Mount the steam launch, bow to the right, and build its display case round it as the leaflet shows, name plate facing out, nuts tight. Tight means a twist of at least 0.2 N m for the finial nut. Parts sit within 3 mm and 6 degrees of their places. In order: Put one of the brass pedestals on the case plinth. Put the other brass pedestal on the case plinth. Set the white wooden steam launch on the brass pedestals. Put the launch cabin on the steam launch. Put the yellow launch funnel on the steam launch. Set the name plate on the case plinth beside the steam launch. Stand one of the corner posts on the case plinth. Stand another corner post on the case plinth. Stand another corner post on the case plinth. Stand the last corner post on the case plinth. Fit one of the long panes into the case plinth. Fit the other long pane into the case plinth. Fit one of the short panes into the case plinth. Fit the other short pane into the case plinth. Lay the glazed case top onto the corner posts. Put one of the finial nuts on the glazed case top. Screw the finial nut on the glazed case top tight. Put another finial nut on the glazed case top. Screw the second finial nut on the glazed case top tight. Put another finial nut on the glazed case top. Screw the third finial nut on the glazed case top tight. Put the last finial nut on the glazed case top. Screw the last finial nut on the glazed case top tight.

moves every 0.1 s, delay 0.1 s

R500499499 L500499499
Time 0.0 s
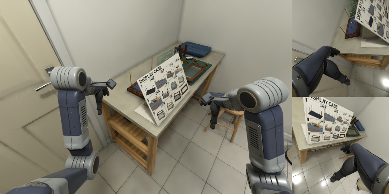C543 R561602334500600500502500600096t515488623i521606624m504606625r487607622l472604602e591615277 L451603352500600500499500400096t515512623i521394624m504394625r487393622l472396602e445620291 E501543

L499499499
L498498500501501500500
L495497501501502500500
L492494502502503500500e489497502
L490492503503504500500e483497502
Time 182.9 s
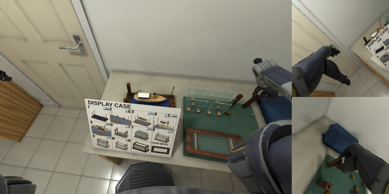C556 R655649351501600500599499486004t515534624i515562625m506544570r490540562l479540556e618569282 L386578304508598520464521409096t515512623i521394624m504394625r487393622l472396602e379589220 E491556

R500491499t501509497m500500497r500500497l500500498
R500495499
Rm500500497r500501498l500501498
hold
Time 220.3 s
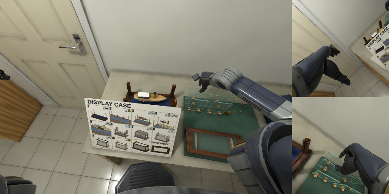C556 R577640358501600502512498599015t515526624i515569626m506544574r490540566l479539560e619582267 L386576304508598520464521409096t515512623i521394624m504394625r487393622l472396602e379588220 E491556

R537508490499502501500e504494480
R525506493
R513503496
R505501498
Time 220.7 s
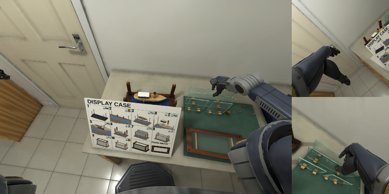C556 R593644354500600500515500599015t515526624i515569626m506544574r490540566l479539560e621579257 L386576304508598520464521409096t515512623i521394624m504394625r487393622l472396602e379588220 E491556

hold
hold
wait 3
R499500499
hold
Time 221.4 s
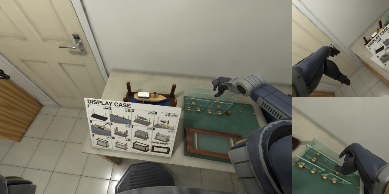C556 R595644354500600500515500599015t515526624i515569626m506544574r490540566l479539560e622579256 L386576304508598520464521409096t515512623i521394624m504394625r487393622l472396602e379588220 E491556

hold
hold
Rt500499500i500502500m500500501
Rt500491502i501511502m499501510
Rt500478502i503523501m498509531
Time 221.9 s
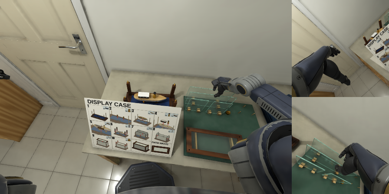C556 R594644354500600500515500599017t515525624i515570626m506543575r490540566l479539560e621579256 L386576304508598520464521409096t515512623i521394624m504394625r487393622l472396602e379588220 E491556

Rt500469499i506530498m499537546
Rt500472497i506525497m500558538
Ri505513498m502545517
Ri503505499m502526501
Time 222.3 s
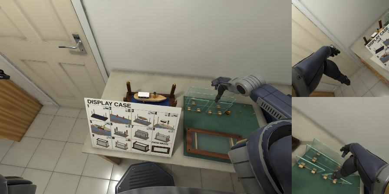C556 R594644354500600500515500599080t515495625i521601625m504579624r490540566l479539560e621579256 L386576304508598520464521409096t515512623i521394624m504394625r487393622l472396602e379588220 E491556

Rm501511499
hold
hold
Rt500512501i500492501m500491500
Rt500516501i500488501m500488500
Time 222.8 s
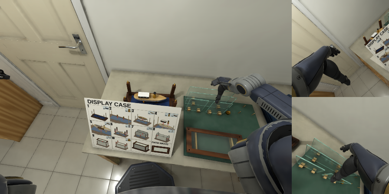C556 R594644354500600500515500599096t515488623i524606624m506606626r490540566l479539560e621579256 L386576304508598520464521409096t515512623i521394624m504394625r487393622l472396602e379588220 E491556

Rt500514501i500487501m500489500
Rt500512500i500489500m500489500
Rt500513500i500489500m500488500
Rt500513500i500490500m500488500
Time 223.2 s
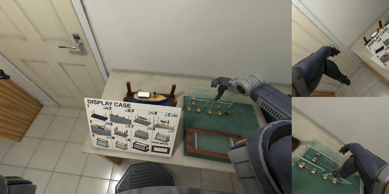C556 R594644354500600500515500599074t515504625i524592626m506594626r490540566l479539560e621579256 L386576304508598520464521409096t515512623i521394624m504394625r487393622l472396602e379588220 E491556

Rt500511500i500489500m500488500
Rt500509500i500489500m500488500
Rt500509500i500488500m500487500
Rt500509500i500487500m500487500
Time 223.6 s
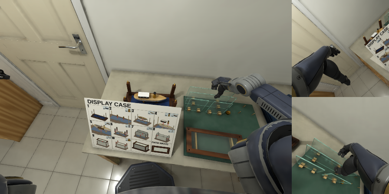C556 R594644354500600500515500599040t515520625i524576626m506576626r490540566l479539560e621579256 L386576304508598520464521409096t515512623i521394624m504394625r487393622l472396602e379588220 E491556

Rt500510500i500493500m500492500
Rt500504500i500493500m500494500
Rt500504500
Rt500503499i500496499m500497499
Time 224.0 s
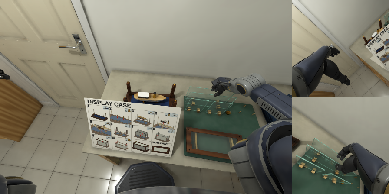C556 R594644354500600500515500599018t515531625i524564626m506563626r490540566l479539560e621579256 L386576304508598520464521409096t515512623i521394624m504394625r487393622l472396602e379588220 E491556

R500501499t500502499i500499499m500499499
R500504499t500501500
R500508499
R501512499499501499500
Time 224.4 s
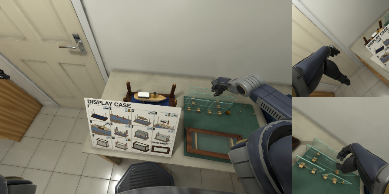C556 R594645354500600500515500599013t515533624i524560625m506561625r490540566l479539560e621580256 L386576304508598520464521409096t515512623i521394624m504394625r487393622l472396602e379588220 E491556

R501513499
R500511499500500500500
R500508499
R500505499
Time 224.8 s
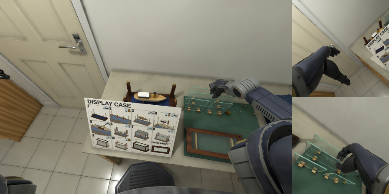C556 R594650354500600499516501599013t515533624i524561625m506561625r490540566l479539560e620583256 L386576304508598520464521409096t515512623i521394624m504394625r487393622l472396602e379588220 E491556

R500503499
hold
hold
Rt500503500i500498500m500498500
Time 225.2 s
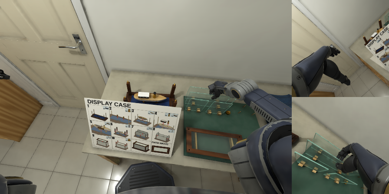C556 R594652354500600499516500599013t515533624i524561625m506561625r490540566l479539560e620584256 L386576304508598520464521409096t515512623i521394624m504394625r487393622l472396602e379588220 E491556

Rt500505500i500496500m500496500
Rt500505500m500496500
Rt500505500i500496500m500496500
Rt500505500i500496500m500496500
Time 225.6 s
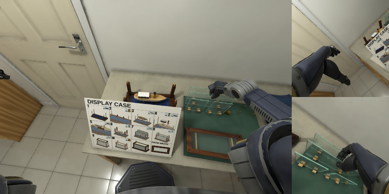C556 R594652354500600499516500599004t515538625i524557625m506557625r490540566l479539560e620584256 L386576304508598520464521409096t515512623i521394624m504394625r487393622l472396602e379588220 E491556

Rt500505500i500496500m500496500
Rt500502499i500498500m501500500
R501499499t500506498i499498499m500499499l500500499
R501498499t501509496i499497498m499497498r500500497l500500497
R500495499t501509497
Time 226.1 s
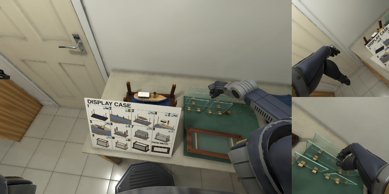C556 R594652354500600499516500599000t515540625i524555626m507555625r490540566l479539559e620584256 L386576304508598520464521409096t515512623i521394624m504394625r487393622l472396602e379588220 E491556

R500491499i499496499r500500497l500500497
R500489499m500496498r500500497e503490502
R500487499r500500497l501501498e503490502
R499489500r500500497l501501498e502494501
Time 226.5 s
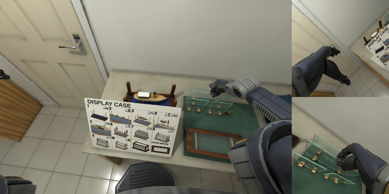C556 R595649354500600499516500599000t515541624i524555626m506555625r490540562l479539556e621582256 L386576304508598520464521409096t515512623i521394624m504394625r487393622l472396602e379588220 E491556

R500492500
R500495499r500501498l500501498
hold
hold
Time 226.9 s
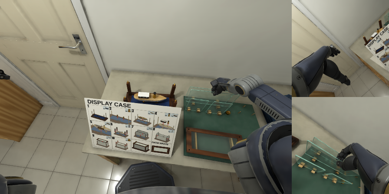C556 R594646354500600499516500599000t515541624i523555626m506555625r491541559l479541553e621580257 L386576304508598520464521409096t515512623i521394624m504394625r487393622l472396602e379588220 E491556

R500494499r499501499
R499487499
R495476500
R490465501
